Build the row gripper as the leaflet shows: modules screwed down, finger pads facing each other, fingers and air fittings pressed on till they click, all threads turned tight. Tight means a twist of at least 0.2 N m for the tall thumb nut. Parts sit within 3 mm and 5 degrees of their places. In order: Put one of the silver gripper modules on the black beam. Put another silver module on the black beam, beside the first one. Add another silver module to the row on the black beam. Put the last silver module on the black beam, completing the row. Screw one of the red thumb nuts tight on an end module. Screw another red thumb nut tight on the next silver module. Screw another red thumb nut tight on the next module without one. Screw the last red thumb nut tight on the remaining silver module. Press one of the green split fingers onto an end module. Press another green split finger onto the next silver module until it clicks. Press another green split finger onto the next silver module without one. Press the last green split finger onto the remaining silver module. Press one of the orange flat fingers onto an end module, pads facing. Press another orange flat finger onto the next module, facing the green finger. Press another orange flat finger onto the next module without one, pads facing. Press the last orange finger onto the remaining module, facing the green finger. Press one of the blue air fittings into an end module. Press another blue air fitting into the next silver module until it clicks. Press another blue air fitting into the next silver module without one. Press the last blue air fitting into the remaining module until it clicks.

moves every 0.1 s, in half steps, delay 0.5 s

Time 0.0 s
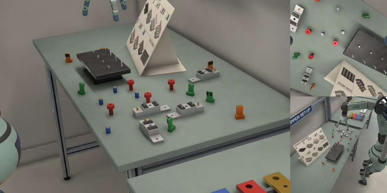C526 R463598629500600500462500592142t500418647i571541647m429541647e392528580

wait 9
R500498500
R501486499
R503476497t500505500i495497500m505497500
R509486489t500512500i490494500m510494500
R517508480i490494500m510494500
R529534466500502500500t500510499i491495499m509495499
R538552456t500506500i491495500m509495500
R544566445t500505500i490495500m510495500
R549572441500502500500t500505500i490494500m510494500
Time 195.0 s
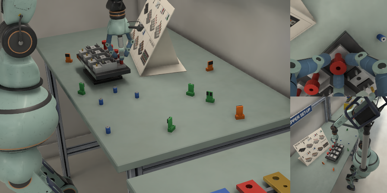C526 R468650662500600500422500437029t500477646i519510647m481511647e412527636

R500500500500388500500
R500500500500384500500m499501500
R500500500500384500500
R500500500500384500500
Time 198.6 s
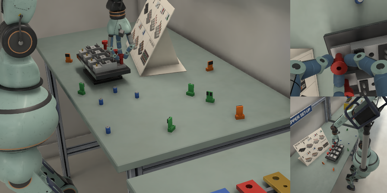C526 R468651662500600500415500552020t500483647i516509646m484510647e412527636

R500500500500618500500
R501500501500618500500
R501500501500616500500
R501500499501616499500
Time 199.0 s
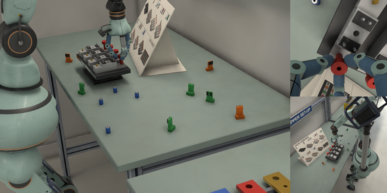C526 R468651662500600500485500599020t500483646i516509646m484510646e412527636

R501500499501618499500
R503500500500618500500
R503500500501616501500
R501500499501616499500
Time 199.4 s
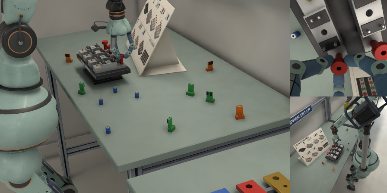C526 R468651662500600500566500575020t500483646i516509646m484509646e412527636

R501500499500616500500
R501500499500616500500
R501500499500618500500i482493490m516488490
R501500499500618500500
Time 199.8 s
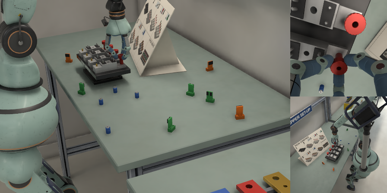C526 R468651662500600500600500497020t500483647i516508646m484509646e413527636

R501500499500618500500
R500500497500616500500
R499500499500614500500
R499500499500616500500
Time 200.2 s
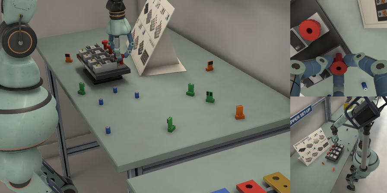C526 R468651662500600500562500422020t500483647i516508646m484509646e413527636

R499500499499608499500t500508497i491496496m509494496
R499500499499590499500t500499500i500499500m501500500
R500500500500560500500t500498500i502501500m498501500
R500500500500528500500t500496500i503502500m497502500
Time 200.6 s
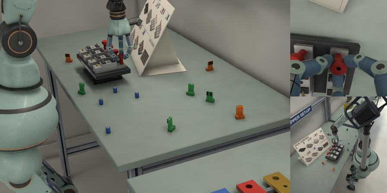C526 R468651662500600500480500402020t500483647i515509646m483508646e413527636

Rt500495500i504504500m495502500
R500500500t500495499i505503500m496503499
Rt500497500i503502501m498502500
R500500500500484500500
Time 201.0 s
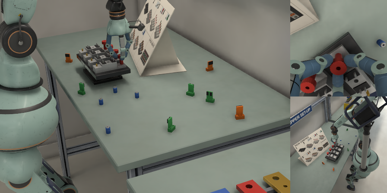C526 R468651662500600500424500435023t500480647i517509646m482509647e412527636

R500500500500456500500
R500500500500428500500
R500500500500406500500
R500500500500392500500
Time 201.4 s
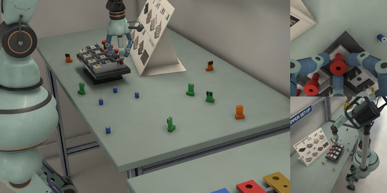C526 R468651662500600500422500437033t500475646i521512646m478512646e412527636

R499500499500388500500
R500500500500388500500
R500500500500390500500
R501502499500388500500m499503501
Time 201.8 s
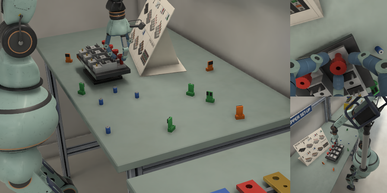C526 R468651662500600500462500408033t500475647i521513647m479510646e412527636

R501500499500388500500m500501500
R500500500500388500500
R500500500500390500500
R500500500500388500500
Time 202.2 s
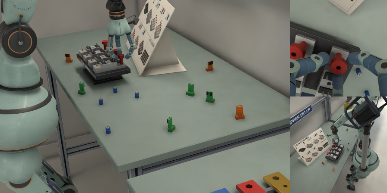C526 R468651662500600500543500410033t500475647i521513647m479511647e412527636

R500500500500388500500
R500500500500388500500
R500500500500388500500
R500500500499388499500
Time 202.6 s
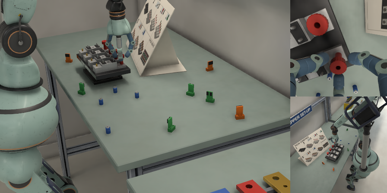C526 R468651662500600500596500472034t500475647i521513647m479512647e412527636

R500500500499388499500
R500500500499388501500
R500500500499388501500
R500500500500388500500
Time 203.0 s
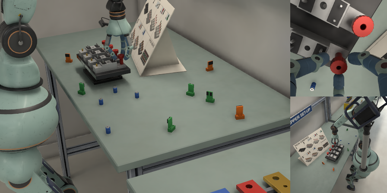C526 R468651662500600501585500553033t500476647i521513647m479512647e412527636

R500500500500388500500
R500500500500388500500
R500500500500388500500
R500500500500398500500t500506500i495497500m504497500
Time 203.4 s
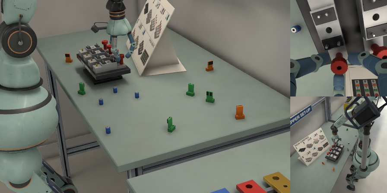C526 R468651662500600500517500599033t500475647i521513647m479512647e413527636

R499502499500414500500
R500504500499442499500t500506500i496497500m504497500
Rt500506500i495497500m505497500
R500502500500510500500t500502499i499499499m501500499
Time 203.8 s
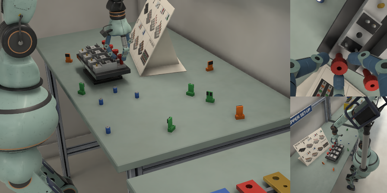C526 R468651662500600500438500578032t500475647i519513646m479512647e413527636

R500502500500538500500t500509495i488493493m512494494
R500502500500566500500t500517490i478487485m522488486
R500500500500592500500t500520489i474486483m525485484
R500498500501606499500t500517492i477489487m521487487
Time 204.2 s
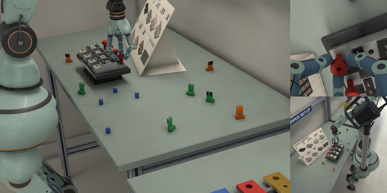C526 R468651662500600499410500544024t500481647i517510647m482510647e413527637

R500498500501610499500t500518490i474489484m523485485
R500498500500612500500t500520489i471488482m525483483
R501498501500612500500t500521488i470488480m526482481
R501498501500612500500
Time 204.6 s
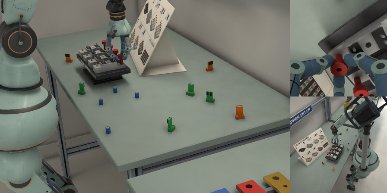C526 R468651662500600500440500580020t500483646i517507646m484510646e413527637

R501498501500612500500
R503498500500610500500i470488481
R503498500501612499500
R503498500501610499500
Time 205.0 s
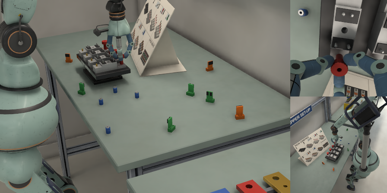C526 R468651662500600500518500598019t500484646i517507646m485510646e413527637

R503498500501610499500i469489481m525483482
R501498499500612500500
R501498499500612500500
R503498497500610500500
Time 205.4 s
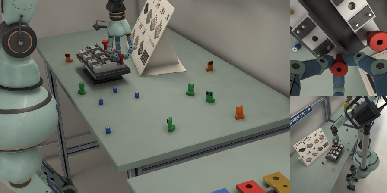C526 R468652662500600500585500552019t500484646i516507646m485509646e413527637

R503498497500610500500
R501498499500600500500
R500498497501580499500
R500498497501564499500
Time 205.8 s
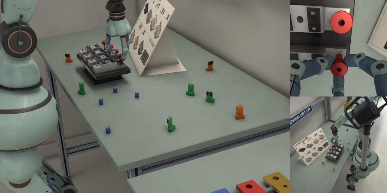C526 R468652662500600500596500472019t500484646i515509646m484509646e413527637

R500498497500560500500
R500498497499560501500
R500498497500560500500
R500498497500562500500m524481482
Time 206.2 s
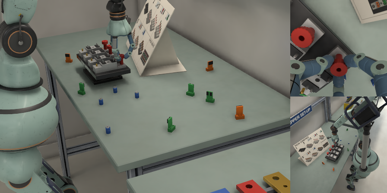C526 R468652662500600500554500416019t500483646i515509646m484509646e413527637

R500498497500562500500
R500498497500560500500i469491481m522479482
R500498497500560500500
R500498497500562500500i468493481m521477482
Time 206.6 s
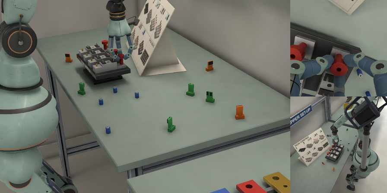C526 R468652662500600500512500401019t500483646i516507646m486511646e413527637

R500498497500562500500
R500498497500562500500t501522488i467496481m520474482
R497498500499562501500t501522488i469499482m520472481
R496498501499548501500t501522488i469501483m518469481
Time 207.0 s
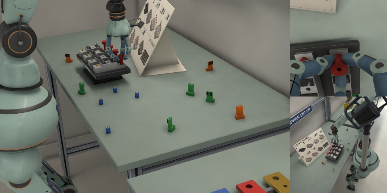C526 R468652662500600500468500405019t500483646i517506646m487512645e413527637

R496498501500524500500t501522487i469503483m516467480
Rt501521488i469505484m515464480
R494496502t501521488i471507485
Rt501521488i470508485m515463480
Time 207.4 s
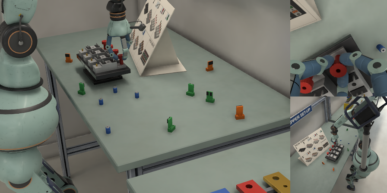C526 R469652662500600500429500430018t500484646i515501645m489516645e413527637

R499500501t501521487i470509485m515463479
Rt501521487
Rt501521488
Rt501520488
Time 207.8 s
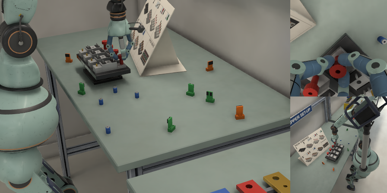C526 R469652662500600500422500437017t500484646i513500644m489517645e413527636

Rt501513494i482504492m516477487
Rt500502499i497501499m502495499
Rt500498500i501501500m499501500
Rt500496500i503503500m496501500
R497500503t500493500i507507500m492501500
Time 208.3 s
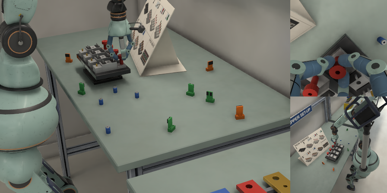C526 R469652661500600500422500437017t500485645i512501644m488517646e413527637

Rt500491500i509510501m491501500
Rt500494501i509511502m491496501
Ri504508502m495495501
Ri500504501
Rm500497500
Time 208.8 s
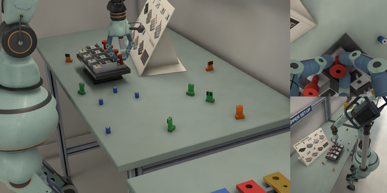C526 R469652662500600500422500437025t500480645i517502644m485519646e413527637

hold
hold
R497498500500474500500t500502499i498499499m502498499
R496496501500446500500t500508497i490494496m510494496
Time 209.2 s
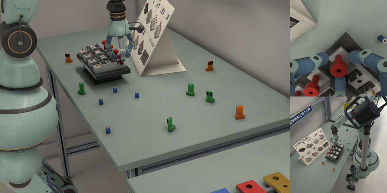C526 R469652662500600500422500437037t500474646i524513646m477514646e413527637

R496496501500426500500t500504499i495497498m505497498
R499498501500410500500t500510496i487493494m513493494
R499500501500404500500t500496502i504503503m496503503
R499500501500402500500t500495502i506503503m494504503
R499498501499402499500t500493503i508502504m493505504
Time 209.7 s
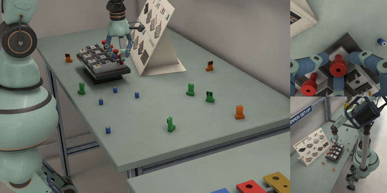C526 R468651662500600500436500423031t500477645i520512645m480512645e413527636

R497498500499404499500t500497501i504501501m496502501
R499500499499402501500t500500501i501500500m498503501
R499500499499404501500t500506499i494497499m504499500
R500500500500418500500t500506500m504498500
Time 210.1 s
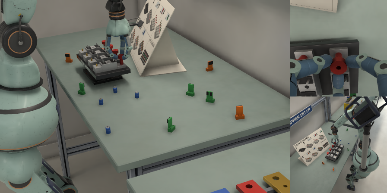C526 R468651662500600500500500400028t500477646i519512646m481511646e412527636

R499500501500436500500t500506500m505497500
R500502500500464500500t500505500i498499500m504497500
R500502500500494500500t500506500i500499500m504497500
R499502499500524500500t500506500m501500500
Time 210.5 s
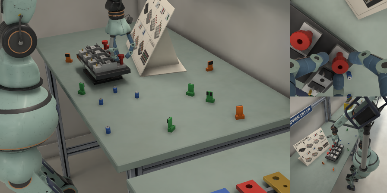C526 R467651662500600500566500425033t500476647i522512647m479512647e412527636

R500500500500546500500t500505498i493495497m507496497
R500500500500556500500t500513492i480489489m518490489
R500502500500558500500t500521487i470484481m527484481
R500500500500556500500t500522487i468485479m527482480
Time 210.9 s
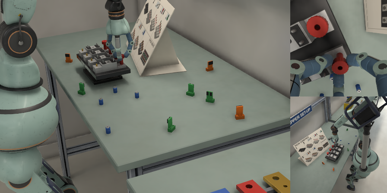C526 R467651662501600500585499447023t500482647i518511647m483509647e412527636

R501498501500556500500i467488479m525482481
R503498500500556500500i466491480m523482482
R504498499500558500500i464494480m521481483
R504498499500558500500i463497480m519479483
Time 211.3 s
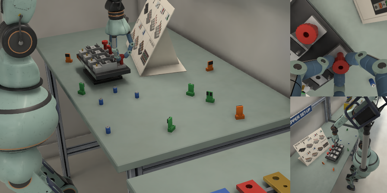C526 R467651662500600500559500419019t500485646i520507646m487510646e412527636

R501498499500558500500
R500498497500556500500t501521487i463502480m519474481
R502498496500558500500t501521488i462504481m518472481
R500498494500560500500t501520488i462506481m517470481
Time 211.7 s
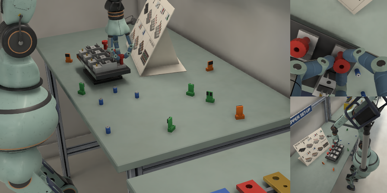C526 R467651663500600500521500402019t500485646i521502646m490512645e412527636

R500498494500558500500t501520488i461508481m516469481
R496498496500558500500t501521487i463508481m515467480
R495498497499560499500t502522487i465509482m515465480
R493498498500558500500t502523487i466509483m513463480
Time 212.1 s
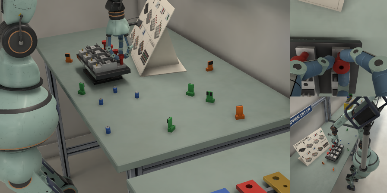C526 R467651663499600500480500402019t500485646i520499645m491515645e413527637

R493498498500554500500t502523487
R495498497499536501500t502523487i465511483m516466479
Rt502522487m521471477
Rt500517490i474494484m521505491
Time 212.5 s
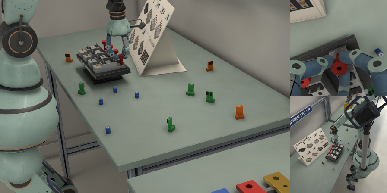C526 R468651662500600500441500419019t500484646i517499644m491516645e412527636

hold
R494498500500500500500i478494485
Rt500518490i476496486m522503490
Ri479498488
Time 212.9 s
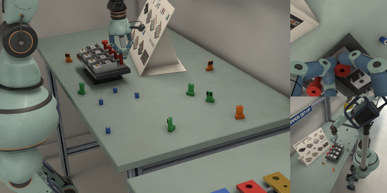C526 R470651663500600500423500437010t500490644i512501643m489488638e413527637

Rm522501489
Rt500517490i479497488
R497500500500500500500m523500488
Rt500517489
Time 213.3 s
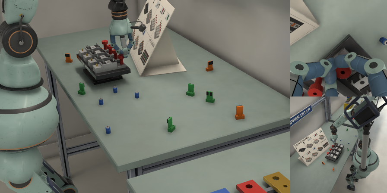C526 R470651663501600500422501437005t500491643i509496640m490492639e414527637

Ri479497487m522500488
hold
R500500500500500500500i480497487m521501488
Rt500515490
Ri481497487m520501488
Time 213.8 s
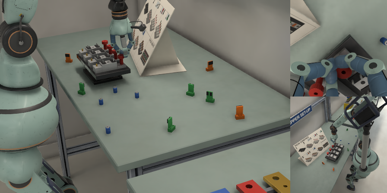C526 R471651663501600500422501437003t500492644i509497641m491493640e414527637

Rt500514490i482497487
Rt500513490i483496487m518499488
Rt500507493i489499492m513502492
Rt500492500i504507501m498510501
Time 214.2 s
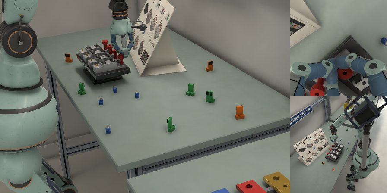C526 R471651664501600501422501438002t500493643i508498641m491494640e414528637

R496498498t500479504i517515507m484518507
Rt500477504i519516507m480520508
Rt500484503i516515506m483518508
Rt500494501i506507502m491514504
Rt500500501i500502501m500505502
Ri497499500m503501500
Rt500502500m504498499
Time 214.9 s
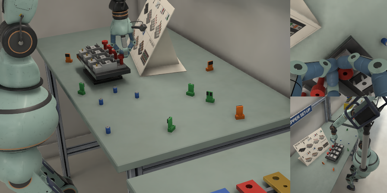C526 R471651664501600501422501438019t500481645i517506643m484500641e414527637

hold
Ri499499500m502498500
Rt500501500i499499500m502498500
R500500500500498500500t500502500i497498500
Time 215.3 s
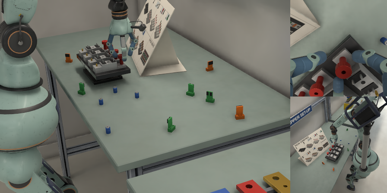C526 R470651663501600500422501438046t500471647i526516647m472517647e414527637

R489500496499478501500t500504499i494496498m505497498
R476500492497454503500t500502500i498499500m502499500
R478500493499430501500t500506498i491495496m509495497
R488500495500414500500t500500501i501500501m500500501
R495500497499404501500
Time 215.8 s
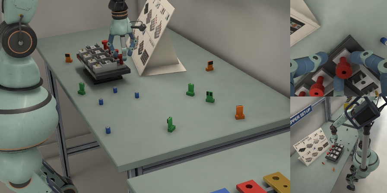C526 R471651663501600500422501437039t500473646i524514647m476514647e414527637

R495500497497402500500
R493502498499402499500t500499500m495506503
R494500500500404500500
R497500497499404501500i500498499m498506502
